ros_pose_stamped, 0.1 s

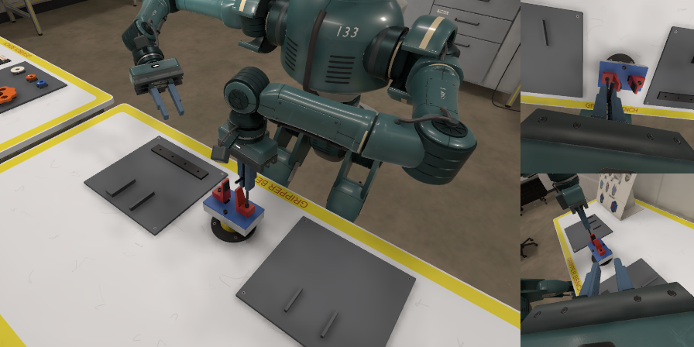R 398 -204 1021, 34 80 -50, 92 -39 0, 25. L 429 35 965, 1 0 -100, -11 -99 0, 4. Base. Camera 825 345 1459, -60 -42 -68, -59 80 3
right_pose: {position: {x: 0.3977, y: -0.2040, z: 1.0207}, orientation: {x: -0.722, y: -0.479, z: -0.416, w: 0.277}}
right_gripper: {position: 0.0255}
left_pose: {position: {x: 0.4293, y: 0.0352, z: 0.9646}, orientation: {x: -0.999, y: 0.054, z: -0.002, w: 0.001}}
left_gripper: {position: 0.0044}
base: {forward: 0.0000, left: 0.0000, turn_left: 0.000}

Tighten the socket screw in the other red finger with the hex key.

right_pose: {position: {x: 0.3979, y: -0.2039, z: 1.0206}, orientation: {x: -0.722, y: -0.478, z: -0.417, w: 0.277}}
left_pose: {position: {x: 0.4290, y: 0.0361, z: 0.9606}, orientation: {x: -0.983, y: 0.184, z: 0.001, w: -0.002}}
left_gripper: {position: 0.0004}
